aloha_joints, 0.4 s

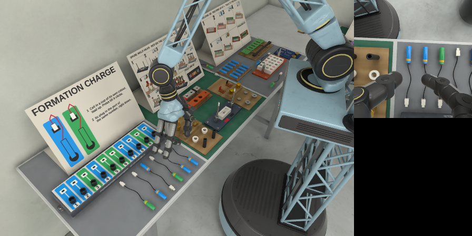R joints -18 39 13 115 10 40 -51, 485 311 134, -32 10 -94, 32 95 0, 31, tips 0 -30 176, 30 119 162, 0 24 178, -30 119 162. Torso joints 581. Base. Camera 245 956 915, 27 -66 -70, -92 -38 1
[-0.318, 0.676, 0.225, 2.016, 0.173, 0.707, -0.883, 0.20, 0.000, -0.030, 0.176, 0.030, 0.119, 0.162, 0.000, 0.024, 0.178, -0.030, 0.119, 0.162, 0.581, 0.000, 0.000, 0.000]

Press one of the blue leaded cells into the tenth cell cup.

[-0.267, 0.800, 0.268, 2.016, 0.206, 0.672, -0.947, 0.18, 0.000, -0.026, 0.175, 0.030, 0.124, 0.158, 0.000, 0.025, 0.178, -0.030, 0.124, 0.158, 0.580, 0.000, 0.000, 0.000]
